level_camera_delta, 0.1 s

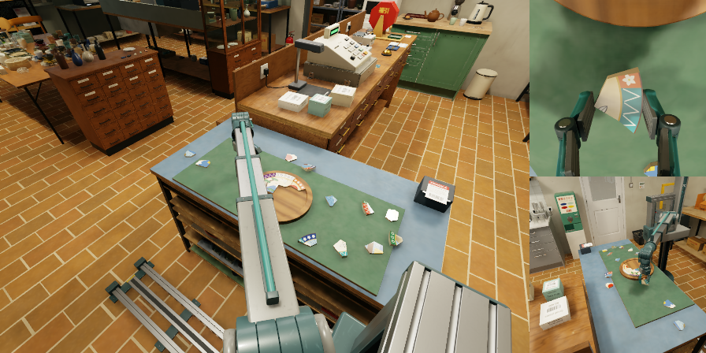R -98 731 883, 0 100 0, -61 0 -79, 50. Base. Camera 1601, 0 68 74, 100 0 0

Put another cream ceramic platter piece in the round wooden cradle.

R547499468500454500494 B500500500
